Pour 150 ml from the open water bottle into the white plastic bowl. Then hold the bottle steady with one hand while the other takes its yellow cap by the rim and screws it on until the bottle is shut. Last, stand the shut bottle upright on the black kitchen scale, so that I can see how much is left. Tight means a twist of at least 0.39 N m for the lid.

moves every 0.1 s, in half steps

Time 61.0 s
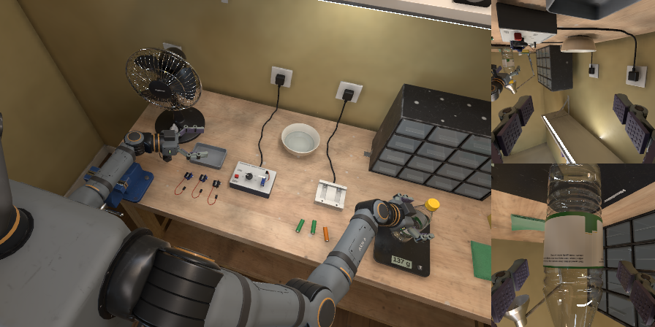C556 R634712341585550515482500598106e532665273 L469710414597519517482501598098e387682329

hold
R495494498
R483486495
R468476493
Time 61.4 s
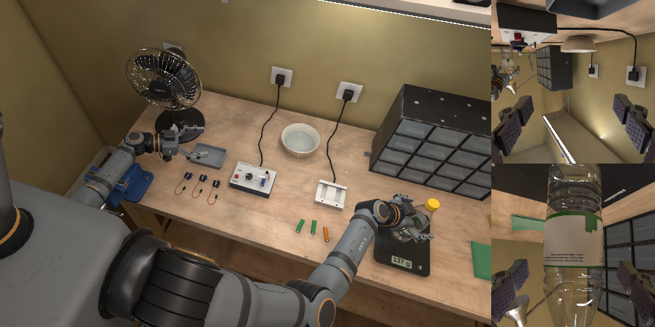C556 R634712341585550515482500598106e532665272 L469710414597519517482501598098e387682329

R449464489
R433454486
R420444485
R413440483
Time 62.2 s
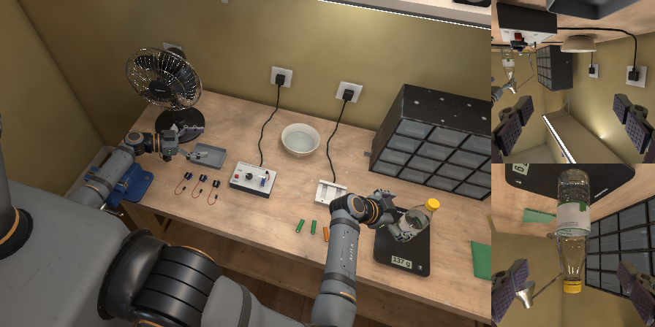C556 R613697337585549516482500598106e535659252 L469710414597519517482501598098e387682329

R468478493
hold
hold
R497496497
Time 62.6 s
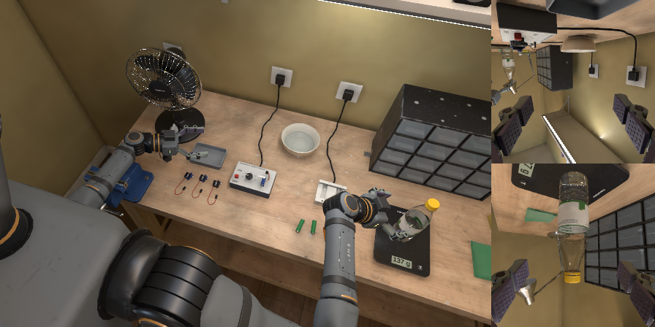C556 R609695336585550515482500598106e536657250 L469710414597519517482501598098e387682329

hold
hold
hold
hold
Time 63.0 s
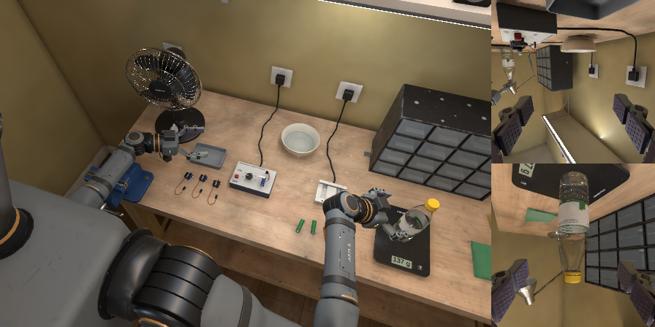C556 R609695336585550515482500598106e536656250 L469710414597519517482501598098e387682329

hold
hold
hold
hold
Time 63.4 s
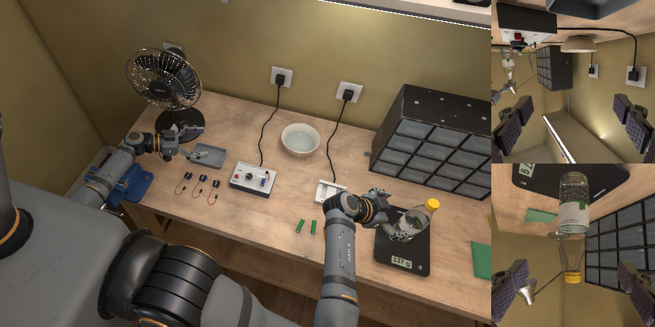C556 R609695336585550515482500598106e536656250 L469710414597519517482501598098e387682329

hold
hold
hold
hold
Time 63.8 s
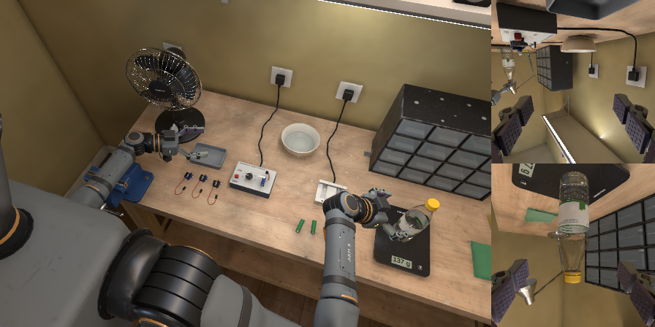C556 R609695336585550515482500598106e536656250 L469710414597519517482501598098e387682329

hold
hold
hold
hold
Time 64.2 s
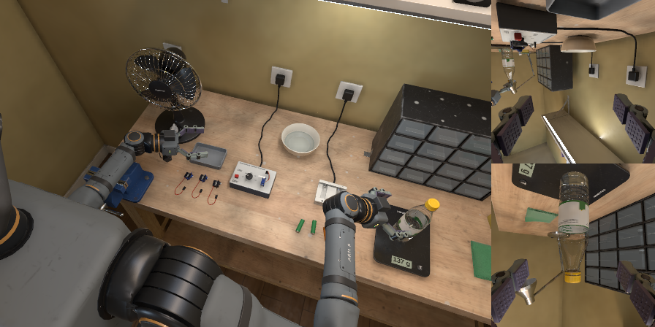C556 R609695336585550515482500598106e536656250 L469710414597519517482501598098e387682329

done
